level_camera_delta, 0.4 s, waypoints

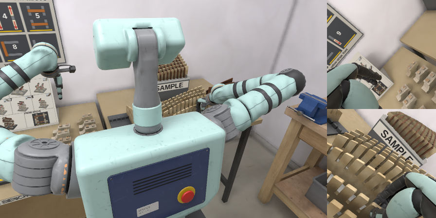R 215 580 923, -6 100 7, -38 -8 92, 2, tips 13 31 104, 17 46 105, 3 45 106. L -406 395 754, 0 100 0, 40 0 -92, 81, tips 13 10 103, 18 -89 104, 3 -89 105. Base. Camera 658, 2 52 85, 100 -4 0

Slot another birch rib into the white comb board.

R501503500499500501498t500508497i500495498m500497499 L500500500500500500500 B500500500
